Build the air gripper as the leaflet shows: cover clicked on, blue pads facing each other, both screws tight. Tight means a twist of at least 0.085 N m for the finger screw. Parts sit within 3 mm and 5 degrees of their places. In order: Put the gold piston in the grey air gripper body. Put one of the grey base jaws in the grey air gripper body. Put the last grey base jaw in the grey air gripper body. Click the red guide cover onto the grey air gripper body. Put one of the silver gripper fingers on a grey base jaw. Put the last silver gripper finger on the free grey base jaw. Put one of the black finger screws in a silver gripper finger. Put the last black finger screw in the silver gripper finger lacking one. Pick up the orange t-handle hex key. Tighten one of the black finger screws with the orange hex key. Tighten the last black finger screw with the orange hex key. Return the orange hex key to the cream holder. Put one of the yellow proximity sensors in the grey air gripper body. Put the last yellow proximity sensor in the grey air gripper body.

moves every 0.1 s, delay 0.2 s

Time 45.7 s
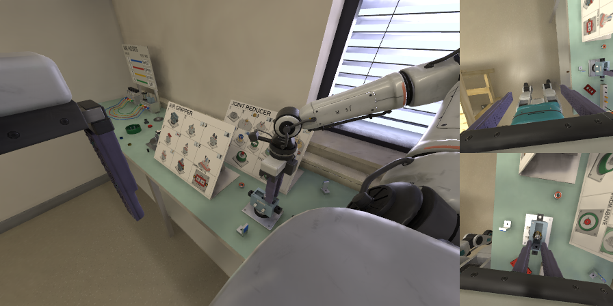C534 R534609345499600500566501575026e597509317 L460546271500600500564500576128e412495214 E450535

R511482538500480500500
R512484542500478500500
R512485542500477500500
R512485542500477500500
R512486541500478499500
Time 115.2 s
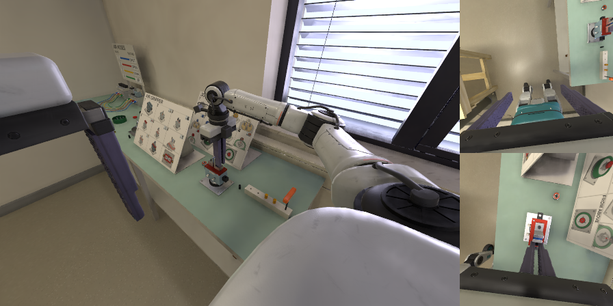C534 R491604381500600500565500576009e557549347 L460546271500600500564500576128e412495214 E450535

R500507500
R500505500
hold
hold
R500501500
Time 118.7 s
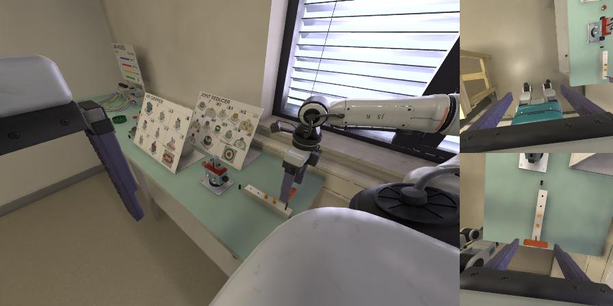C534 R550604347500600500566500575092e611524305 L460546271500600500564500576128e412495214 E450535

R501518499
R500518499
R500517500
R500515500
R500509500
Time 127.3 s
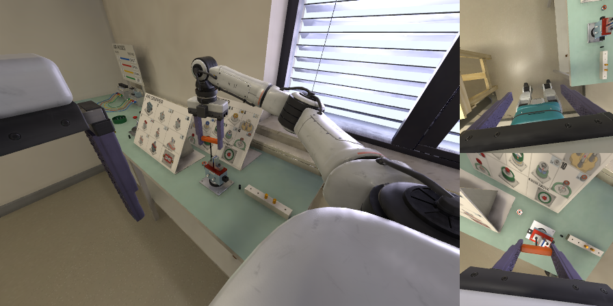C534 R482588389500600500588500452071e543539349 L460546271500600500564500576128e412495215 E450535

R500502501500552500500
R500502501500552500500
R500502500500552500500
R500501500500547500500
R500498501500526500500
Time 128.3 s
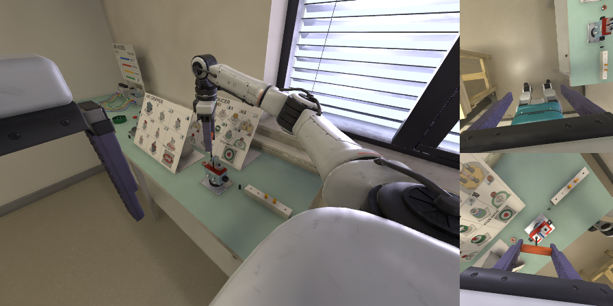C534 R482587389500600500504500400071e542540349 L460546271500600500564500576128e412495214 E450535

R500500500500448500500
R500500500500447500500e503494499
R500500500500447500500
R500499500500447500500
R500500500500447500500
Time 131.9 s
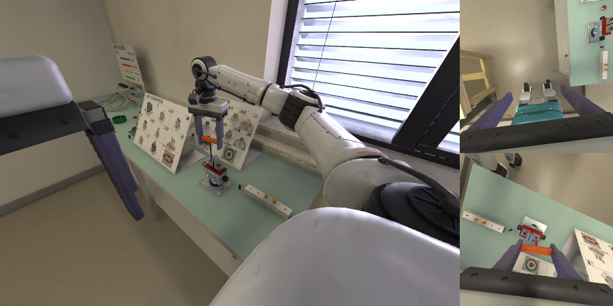C534 R482588389500600500416500554071e543537349 L459546271500600500564500576128e412495214 E450535

R500502500500555500500
R500502500500554500500
R500502501500554500500
R500502500500555500500
R500502500500555500500
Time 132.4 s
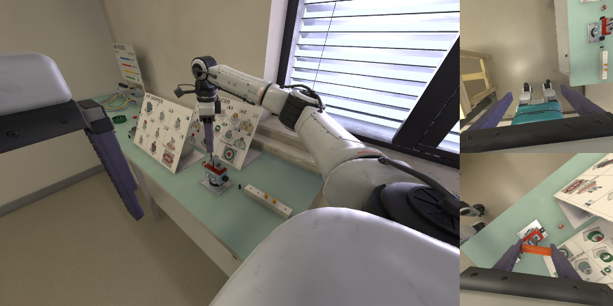C534 R482588389500600500503500600071e543538349 L460546271500600500564500576128e412495214 E450535

R501502500500554500500
R500502500500555500500
R500502500500555500500e502498499
R500502500500555500500
R500502500500555500500
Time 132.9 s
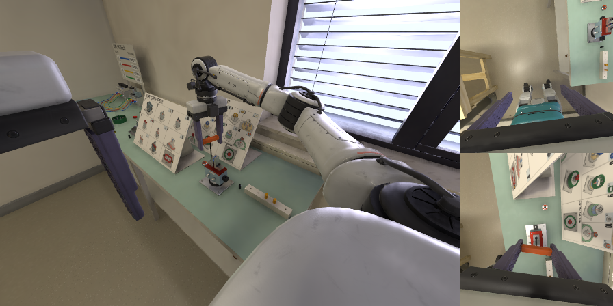C534 R482588389500600500588500548071e542539349 L460546271500600500564500576128e412495214 E450535

R500502500500554500500
R500502500500554500500
R500502501500554500500
R500502501500554500500
R500502500500554500500
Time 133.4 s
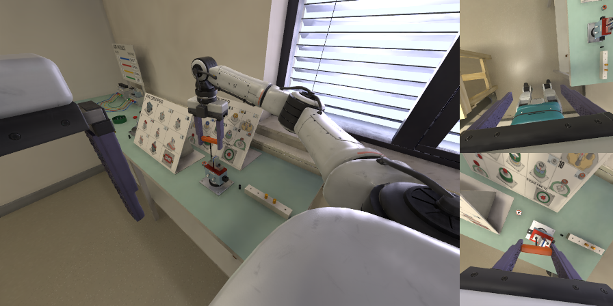C534 R482588389500600500586500449071e543539349 L460546271500600500564500576128e412495215 E450535

R500502500500554500500
R500502501500554500500
R500501501500550500500
R500498500500528500500
R500495500500501500500
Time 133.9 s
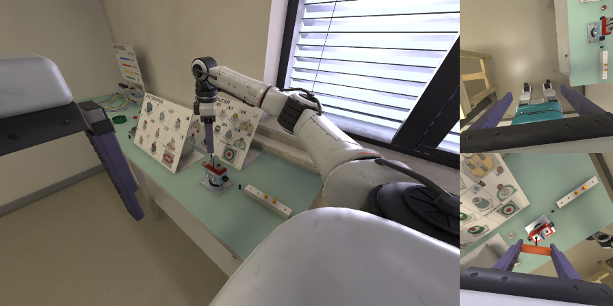C534 R482588389500600500501500400071e542540349 L460546271500600500564500576128e412495215 E450535

R500495500500474500500
R500497500500455499500
R500500500500448499500
R500500500500447500500
R500500500500447500500
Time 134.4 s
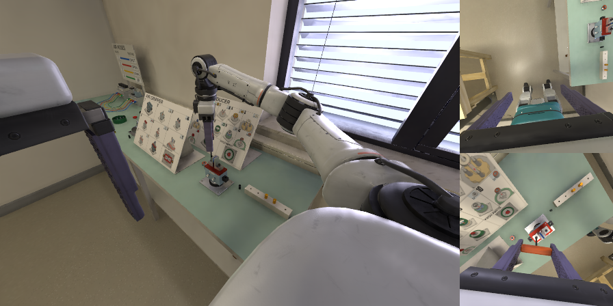C534 R482587389500600500514500401071e542539349 L460546271500600500564500576128e412495214 E450535

R500500500500448500500
R500500500500448500500
R500500500500447501500
R500500500500447501500
R500500501500447500500
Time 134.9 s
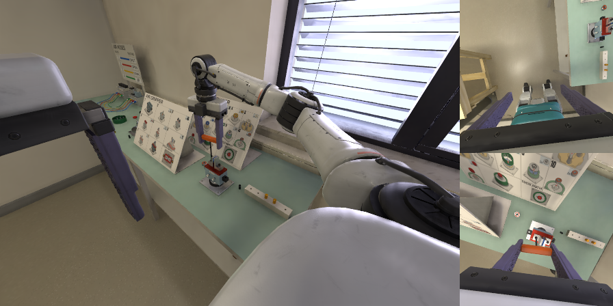C534 R482587389501600500591500459071e542539348 L460546271500600500564500576128e412495214 E450535

R500499501500447500500
R500499500500447500500
R500500500500447500500
R500500500500447500500
R500500500500447500500
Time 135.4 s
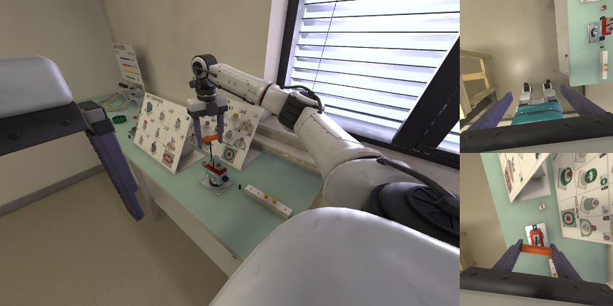C534 R482587389500600500582500557071e543538348 L460546271500600500564500576128e412495214 E450535

R500500500500447500500
R500500500500447500500e501494500
R500500500500448500500
R500500500500448500500
R500500500500447500500
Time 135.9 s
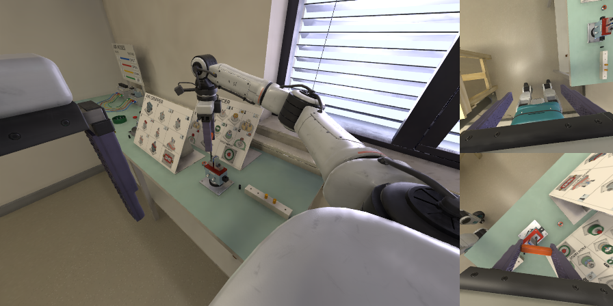C534 R482587389500600500495500600071e543537348 L460546271500600500565500576128e412495214 E450535

R500500500500447500500
R500500500500447500500
R500500500500447499500
R500499500500447499500
R500499500500447500500
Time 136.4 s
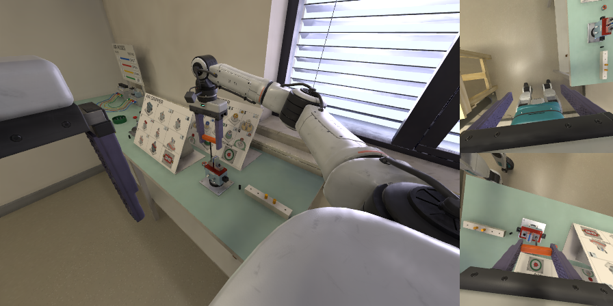C534 R482587389500600500412500548071e543537348 L460546271500600500564500576128e412495214 E450535

R500501499500451500500
R500504500500470500500
R500507500500490500500
hold
hold
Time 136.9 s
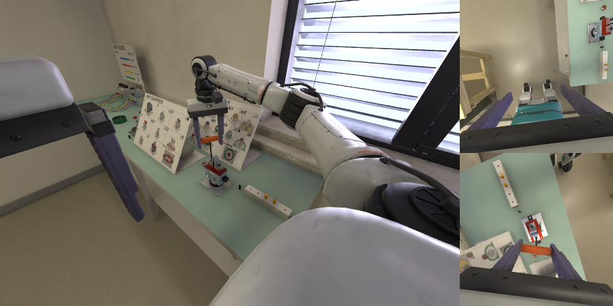C534 R482588389500600500407500464071e543537348 L460546271500600500564500576128e412495214 E450535

hold
R500502500500523499500
R500502500500546500500
R501502500500553500500
R501502501499554500500
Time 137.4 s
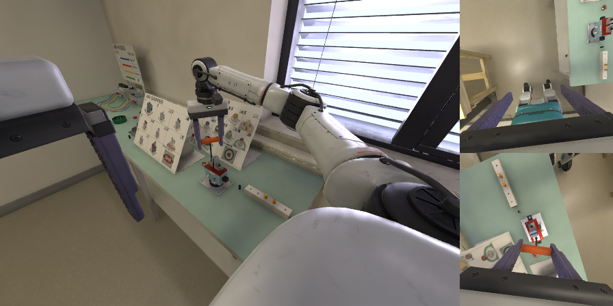C534 R482589389500600500403500476071e543537349 L460546271500600500564500576128e412495214 E450535

R500502500499555500500
R500502500500555500500
R500502500501554500500
R501502500500554500500
R500502501500555500500
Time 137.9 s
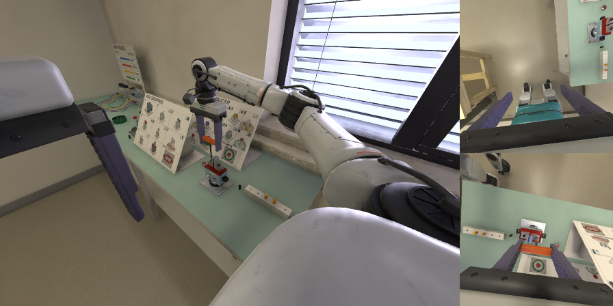C534 R482589389500600500429500570071e543538349 L460546271500600500564500576128e412495214 E450535

R500502500500555500500
R500502500500555500500
R501502500500555500500e503498499
R501502500500554500500
R500502500500554500500
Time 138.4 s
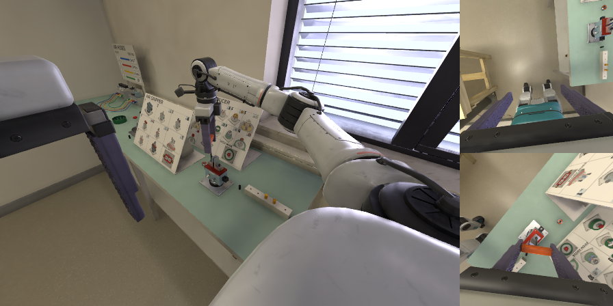C534 R482589389500600500524500597071e542539349 L460546271500600500564500576128e412495215 E450535

R500502501500555500500
R500502500500555500500
R500502500500555500500
R500502500500555500500
R500502500500555500500
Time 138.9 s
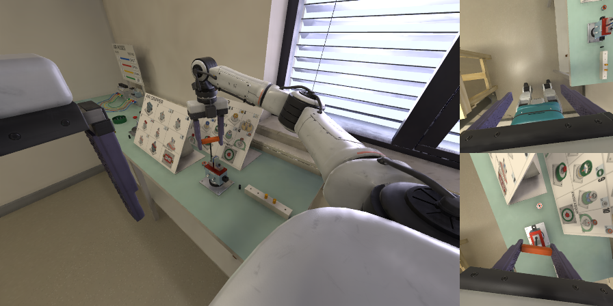C534 R482589389500600500596500529071e543538349 L460546271500600500564500576128e412495215 E450535

R500502500500554500500
R500502501500554500500
R500502501500555500500
R500502501500555500500
R500502500500555500500
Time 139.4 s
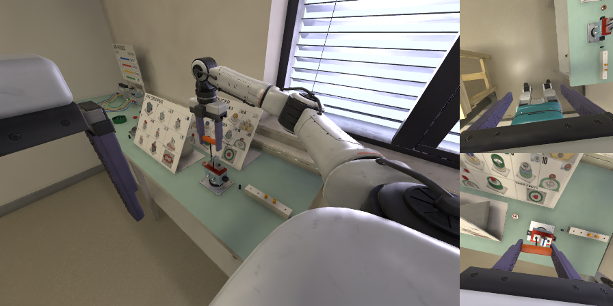C534 R482589389500600500574500433071e543539349 L460546271500600500564500576128e412495214 E450535

R500502500500555500500
R500501501500550500500
R500498501500527500500
R500495500500501499500
R500495500500475500500
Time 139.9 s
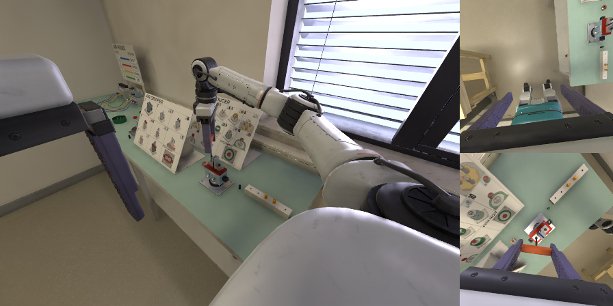C534 R482589389500600500482500402071e542540349 L460546271500600500564500576128e412495214 E450535

R501497500500455500500
R500499500500448500500
R500500500500448500500
R500500500500447500500
R500500500500447500500
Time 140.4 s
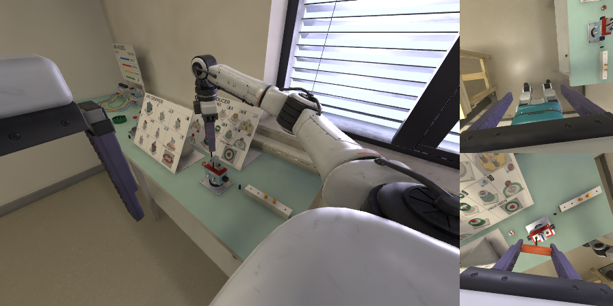C534 R482587389500600500533500406071e542539348 L460546271500600500564500576128e412495214 E450535

R500500500500447500500
R500500500500447500500e503495499
R500500500500447500500
R500499500500448500500
R500500500500448500500
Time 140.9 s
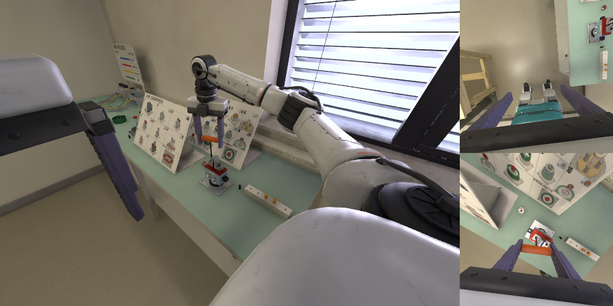C534 R482587389500600500598500479071e542538348 L460546271500600500564500576128e412495214 E450535

R500500500500447500500
R500500500500447500500
R500500500500447500500
R500500500500447500500
R500500501500447500500
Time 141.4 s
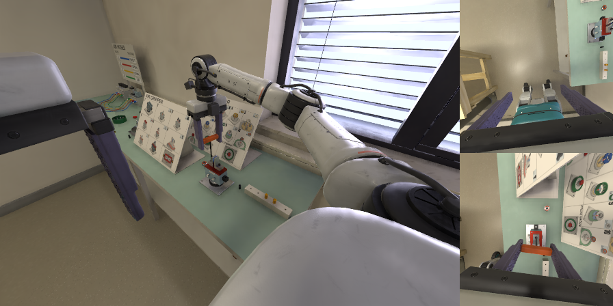C534 R482587389500600500569500572071e543537348 L460546271500600500564500576128e412495214 E450535

R500500501499447500500
R500500500499447500500
R500499500500447500500
R500499500501447500500
R500500500500447500500
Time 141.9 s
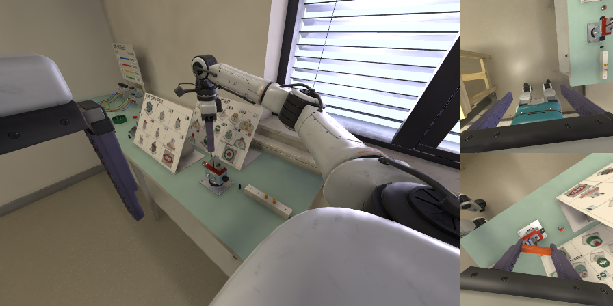C534 R482587390500600499475500597071e543537348 L460546271500600500564500576128e412495214 E450535

R500500500500447499500
R500500500500447499500
R500500499500447500500
R500500499500447500500
R500501500500451500500
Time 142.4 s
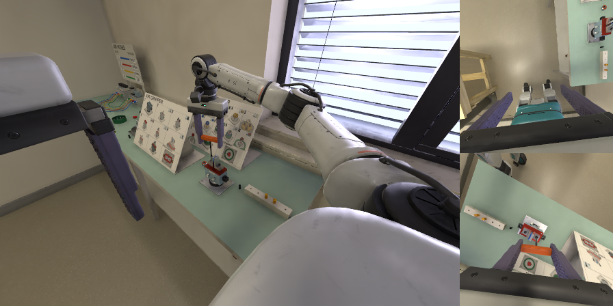C534 R482587390500600500404500529071e543537348 L460546271500600500564500576128e412495214 E450535

R500504500500470500500
R500506500
R500504500500499500500
hold
R500502500
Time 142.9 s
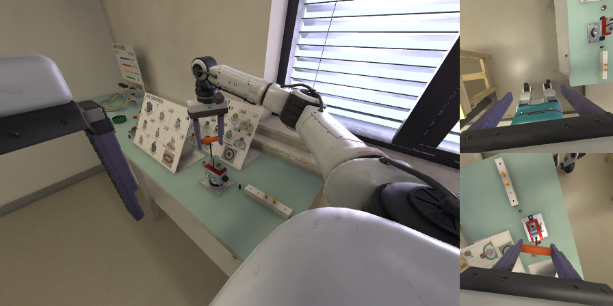C534 R482588389500600500407500463071e543537348 L460546271500600500564500576128e412495214 E450535

hold
R500502500500504499500
R500502500500523499500
R501502501500543500500
R501502501500552500500
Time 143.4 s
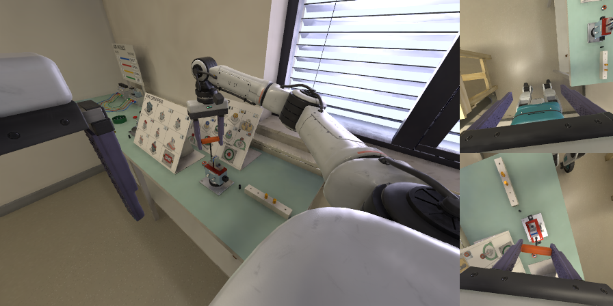C534 R482588389500600500406500465071e543537349 L460546271500600500564500576128e412495215 E450535

R501502501500555500500e500498500
R500502500500555500500
R501502500500555500500
R501502500500554500500
R500502500500554500500
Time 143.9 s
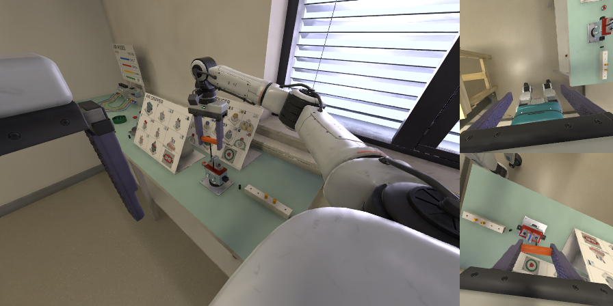C534 R482589390500600500416500554071e543537349 L460546271500600500564500576128e412495215 E450535

R500502500500555500500
R500502500500555500500
R500502500500554500500
R500502500500554500500
R501502500500555500500
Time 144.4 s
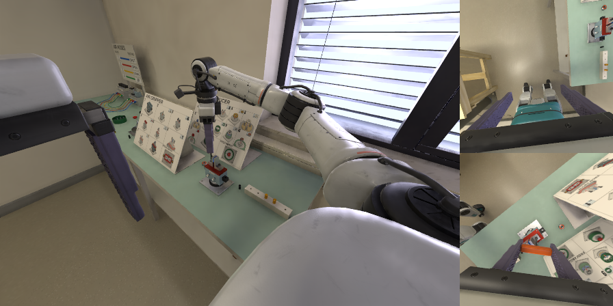C534 R482589389500600500504500600071e543538349 L460546271500600500564500576128e412495214 E450535

R501502500500555500500
R500502500500554500500
R500502500500554500500
R500502500500555500500
R500502501500555500500e501499501
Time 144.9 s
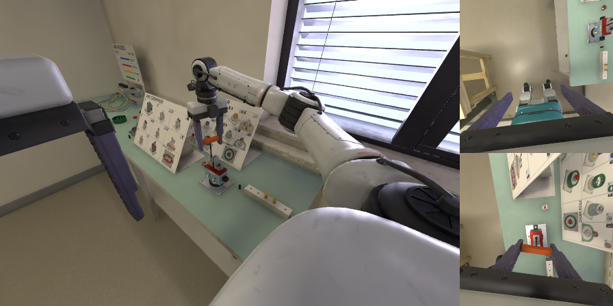C534 R482589389500600500588500548071e543539349 L460546271500600500564500576128e412495214 E450535

R500502501500554500500
R500502500500554500500
R500502500500554500500
R500502501500554500500
R500502501500554499500
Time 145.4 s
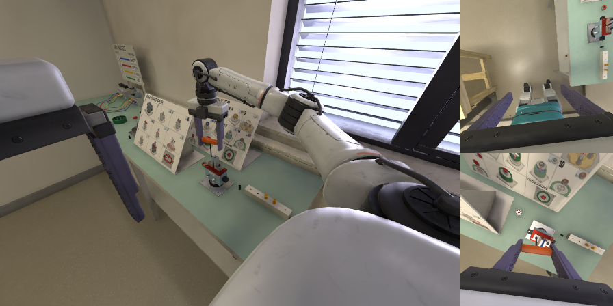C534 R482589389500600500586500449071e543540349 L460547271500600500564500576128e412495215 E450535

R500502500500554499500
R501502500501554500500
R501501500500550500500
R501498501500528500500
R500495501500500499500
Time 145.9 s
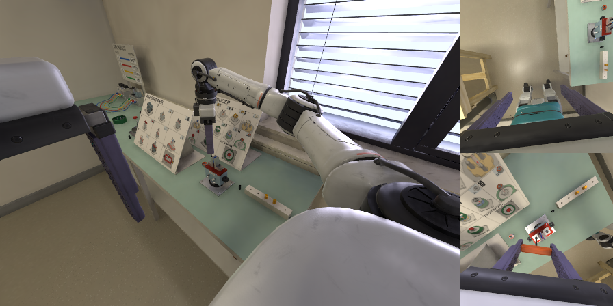C534 R482589389500600500500500400071e543541349 L460547271500600500564500576128e412495215 E450535

R500495500500474500500
R500497500500455500500
R500499500500448500500
R500500500500448500500
R500500500500447500500
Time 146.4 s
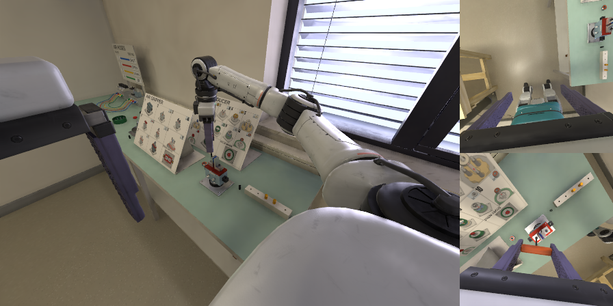C534 R482588389500600500514500401071e542540349 L460547271500600500564500576128e412495214 E450535

R500500500500447500500
R500500500500447500500
R500500500500447500500
R500500500500447500500
R500500500500447500500
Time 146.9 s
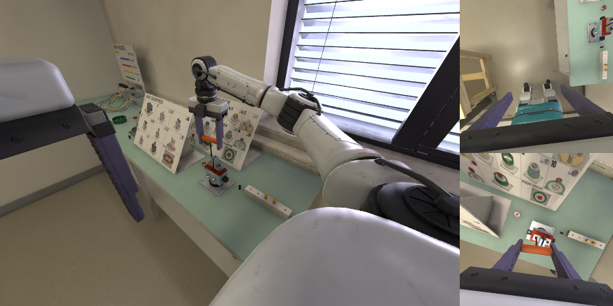C534 R482588389500600500591500460071e542539348 L460547271500600500564500576128e412495214 E450535

R500500500500448500500
R500500500500448500500
R500500500500447500500
R500500500500447500500
R500499500500447500500
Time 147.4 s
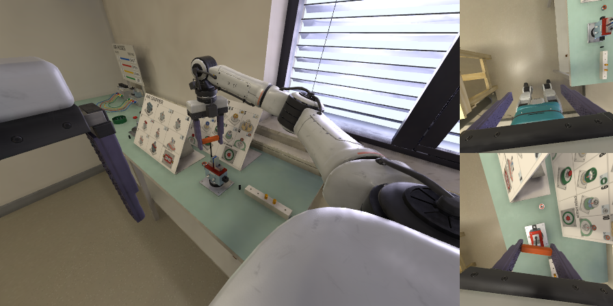C534 R482588389500600500583500556071e543539348 L460547271500600500564500576128e412495214 E450535

R500499500500447500500e501494500
R500500500499447500500
R500500500499447500500
R499500500500447500500
R500500500500447500500
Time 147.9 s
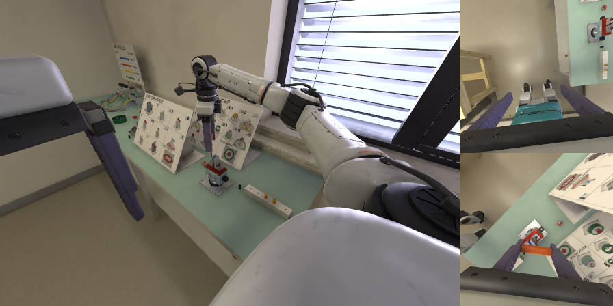C534 R482587389500600500495500600071e543537348 L460546271500600500564500576128e412495214 E450535

R500500500500447500500
R500500500500447500500
R500500500500447500500
R500500500500447499500
R500500500500447499500
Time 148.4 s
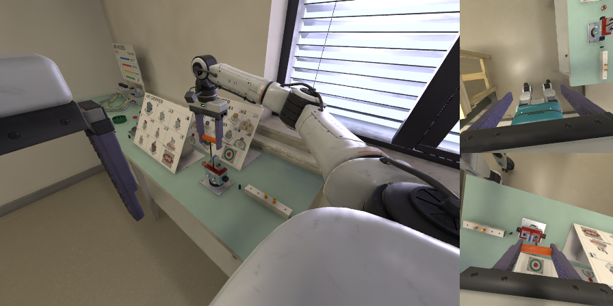C534 R482587389500600500412500548071e543537348 L460546271500600500564500576128e412495214 E450535

R500500500500451500500
R500503500500470500500
R500506500500490500500
R500505500
hold
